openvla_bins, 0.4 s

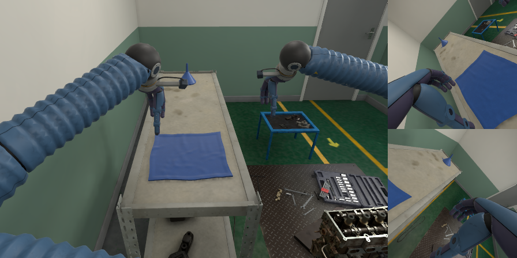R 279 -83 915, 0 86 51, -4 -50 86, 91, tips 15 -13 143, 23 93 142, 6 93 142, -10 94 137. L -111 -23 770, -1 87 49, 3 49 -87, 90, tips 15 12 143, 23 -93 142, 6 -93 142, -10 -94 137. Camera 1616, 0 -86 -52

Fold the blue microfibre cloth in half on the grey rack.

87 134 147 124 127 128 139 128 134 129 128 117 128 128 117 128 128 117 128 123 123 177 125 127 127 138 128 122 128 128 139 128 128 139 128 128 139 128
